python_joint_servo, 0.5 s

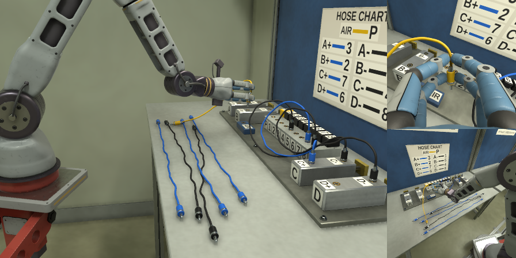R joints 63 27 125 -14 -50 81, 658 -585 156, 60 -77 -21, -72 -64 27, 1, tips 18 -10 147, 18 7 148, -18 11 146, -18 -15 146. Torso joints 330. Base. Camera -469 -620 402, 93 18 -32, 19 -98 0
arm.servo_j([1.099, 0.464, 2.183, -0.245, -0.873, 1.410])
arm.gripper.move(0.001)
arm.move_thumb(0.018, -0.010, 0.147)
arm.move_index(0.018, 0.007, 0.148)
arm.move_middle(-0.018, 0.011, 0.146)
arm.move_ring(-0.018, -0.015, 0.146)
torso.move(0.330)
base.move(0.000, 0.000, 0.000)

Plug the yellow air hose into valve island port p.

arm.servo_j([1.090, 0.797, 1.854, -0.269, -1.115, 1.664])
arm.move_thumb(0.019, 0.004, 0.140)
arm.move_index(0.018, -0.013, 0.138)
arm.move_middle(-0.018, -0.006, 0.139)
arm.move_ring(-0.018, 0.002, 0.140)
